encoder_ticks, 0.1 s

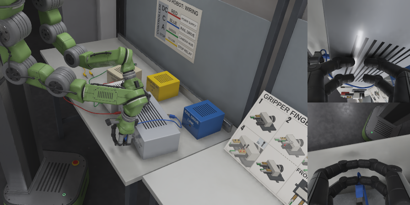R joints 9 2 66 25 56 -142 -70, 484 -261 841, -28 5 -96, -42 89 17, 0, tips 18 -5 130, 18 4 131, -18 8 130, -18 -8 130. L joints -29 3 43 68 41 -100 -77, 563 -116 916, 36 -39 -85, 75 67 1, 15, tips 18 16 127, 18 -15 126, -18 -16 129, -18 16 130. Torso joints 712. Base. Camera 626 -1205 1726, 0 82 -57, 100 5 7
2151,2073,2798,2332,2682,432,1253,0,18,-5,130,18,4,131,-18,8,130,-18,-8,130,1722,2084,2533,2822,2511,909,1167,15,18,16,127,18,-15,126,-18,-16,129,-18,16,130,712,0,0,2048

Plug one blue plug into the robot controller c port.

2145,2097,2802,2304,2690,412,1268,0,18,11,119,18,-22,110,-18,-15,112,-18,15,112,1726,2078,2513,2819,2505,937,1147,18,18,17,130,18,-16,130,-18,-17,130,-18,17,130,711,0,0,2048
